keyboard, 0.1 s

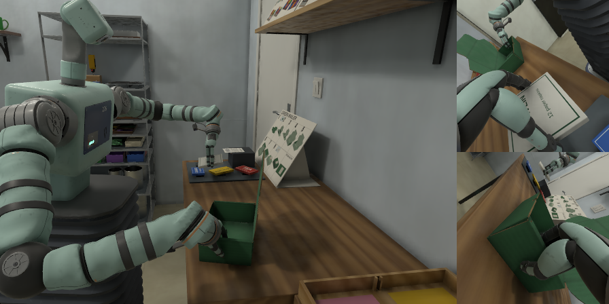R -8 439 677, 33 92 21, 11 -26 96, 8, tips 12 29 104, 17 49 105, 4 50 105. L -69 376 1215, 0 100 -3, -7 3 100, 81, tips 13 17 100, 18 -93 102, 4 -92 105. Camera 1276, 0 27 96, 100 -2 0

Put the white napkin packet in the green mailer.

R> x8 L> d4 s17
